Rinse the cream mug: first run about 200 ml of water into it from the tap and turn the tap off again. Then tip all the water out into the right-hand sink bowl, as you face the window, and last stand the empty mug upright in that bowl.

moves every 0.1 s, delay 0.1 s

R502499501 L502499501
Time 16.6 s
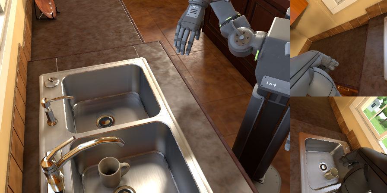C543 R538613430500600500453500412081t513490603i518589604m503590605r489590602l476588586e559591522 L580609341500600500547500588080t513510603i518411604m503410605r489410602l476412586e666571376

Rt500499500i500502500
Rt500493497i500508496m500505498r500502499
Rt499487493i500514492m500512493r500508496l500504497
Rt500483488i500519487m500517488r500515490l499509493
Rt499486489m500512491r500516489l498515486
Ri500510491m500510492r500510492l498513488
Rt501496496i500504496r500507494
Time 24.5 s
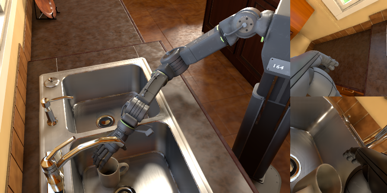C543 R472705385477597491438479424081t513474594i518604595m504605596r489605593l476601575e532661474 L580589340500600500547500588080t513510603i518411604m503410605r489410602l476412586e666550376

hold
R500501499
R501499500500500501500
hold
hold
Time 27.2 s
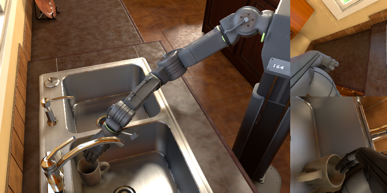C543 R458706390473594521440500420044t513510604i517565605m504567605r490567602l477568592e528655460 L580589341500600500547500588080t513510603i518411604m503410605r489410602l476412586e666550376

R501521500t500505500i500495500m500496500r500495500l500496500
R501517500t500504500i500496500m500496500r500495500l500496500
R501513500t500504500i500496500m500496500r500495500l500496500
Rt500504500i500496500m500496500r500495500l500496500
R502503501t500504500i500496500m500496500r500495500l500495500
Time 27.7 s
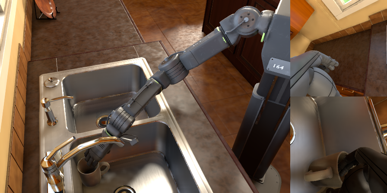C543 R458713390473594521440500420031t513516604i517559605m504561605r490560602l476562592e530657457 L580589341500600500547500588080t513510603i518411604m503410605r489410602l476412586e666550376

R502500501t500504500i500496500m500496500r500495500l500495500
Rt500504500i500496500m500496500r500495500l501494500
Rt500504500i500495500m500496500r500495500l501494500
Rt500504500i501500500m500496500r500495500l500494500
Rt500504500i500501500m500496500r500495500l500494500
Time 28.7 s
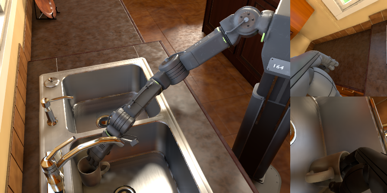C543 R458714390473594521440500420010t513529604i517554605m504548605r490549603l477544592e530658457 L580589341500600500547500588080t513510603i518411604m503410605r489410602l476412586e667550376

Rt500505500m500501500
Rt500505500
Rt500505500
Rt501512495i500492498m500494498r500497499l500502500
Rt503522488i500486495m500490496r500496498
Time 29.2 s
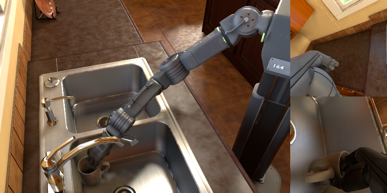C543 R458714390473594521440500420004t513535605i517554605m504549605r490550603l477544592e530658457 L580589341500600500547500588080t513510603i518411604m503410605r489410602l476412586e667550376

Rt504526484i499484494m500489496r501495498
Rt503525485i499487495
Rt503526484i499485494m501490495
Rt502524486i500486494m501490495
Rr500498499
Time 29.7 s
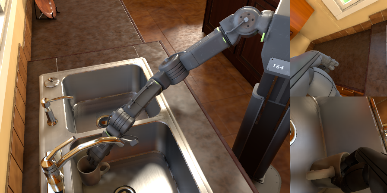C543 R458714390473594521440500420000t514538603i516551605m504546605r490547602l477546592e530658457 L580589341500600500547500588080t513510603i518411604m503410605r489410602l476412586e667550376

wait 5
R502497501t501523487i501486495
hold
hold
hold
R503494501
R504490501
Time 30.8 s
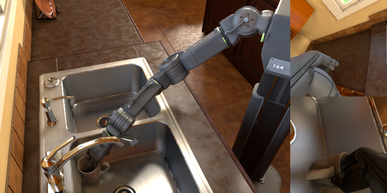C543 R458714390473594521440500420000t514538603i517551605m504546605r490547601l477546592e530658457 L580589341500600500547500588080t513510603i518411604m503410605r489410602l476412586e667550376

R509484501
R515480500
R524480499500502501500t500525486i500485494m500489494
R533483498500503501500t501528483i500483493m500487494r500497499
R541488496500504500500t502531479i499481491m500486492r500496499
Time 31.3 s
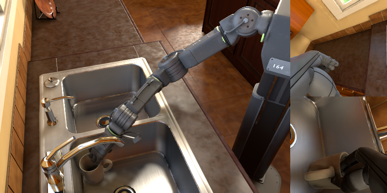C543 R461709390473594521440500420000t514538603i517551605m504547605r490548602l477546592e529658461 L580589341500600500547500588080t513510603i518411604m503410605r489410602l476412586e667550376

R546493495500505500500t502533477
R548497494500505500500i496483492r500494498
R549499494500506500500t502535476i493487494m499487493r500491496
R548499494500506500500
R544499495500505500500t503533477i500482491m499486492r501494498
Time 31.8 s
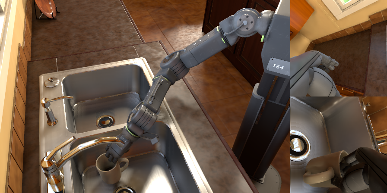C543 R478707389474594522435500424000t514537603i517550604m505546605r489548602l477546592e532662467 L580589341500600500547500588080t513510603i518411604m503410605r489410602l476412586e667550376

R536498496500504500500
R527498497500503500500
R517498498
Rt501533478i498482492
hold
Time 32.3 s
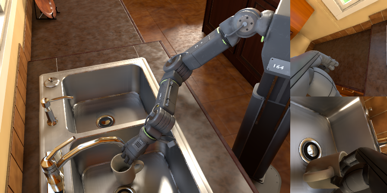C543 R490707387475594524431500428000t515537603i519550604m506546605r490548602l477546592e535665468 L580589341500600500547500588080t513510603i518411604m503410605r489410602l476412586e666550376

hold
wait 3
R501498500
R501499500
hold
hold
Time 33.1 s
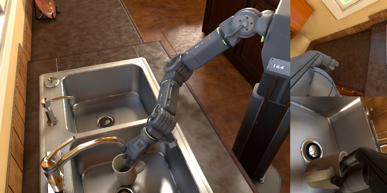C543 R491707387476594524431501428000t515537603i519550604m506546605r490548602l477546592e536666468 L580589341500600500547500588080t513510603i518411604m503410605r489410602l476412586e666550376

Rt501532479m498485491r500493497
hold
hold
R502501499
R502504498
